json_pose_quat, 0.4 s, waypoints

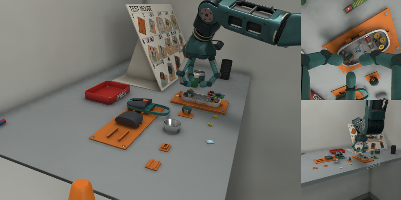R 251 -374 51, 0 0 -100, 17 98 0, 33, tips 0 -25 136, 21 12 137, -22 13 137. Base. Camera 633 317 307, -31 -87 -38, -95 30 8
{"arm": {"position": [0.251, -0.374, 0.051], "rotation": [0.002, -0.087, -0.996, 0.001], "gripper": 0.033, "thumb": [0.000, -0.025, 0.136], "index": [0.021, 0.012, 0.137], "middle": [-0.022, 0.013, 0.137]}, "base": [0.000, 0.000, 0.000]}

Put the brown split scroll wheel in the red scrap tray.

{"arm": {"position": [0.254, -0.374, 0.046], "rotation": [0.001, -0.087, -0.996, 0.001], "index": [0.021, 0.013, 0.137]}}
